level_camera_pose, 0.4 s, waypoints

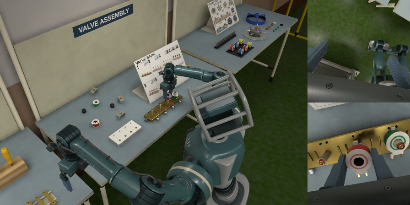R 91 1138 1365, -1 100 -1, 67 1 74, 43. L -267 851 569, 0 100 0, 48 0 88, 110. Base. Camera 2039, 0 66 75, 100 0 0
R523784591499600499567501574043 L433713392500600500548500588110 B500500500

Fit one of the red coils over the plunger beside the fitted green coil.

R523785591499600499568501573038
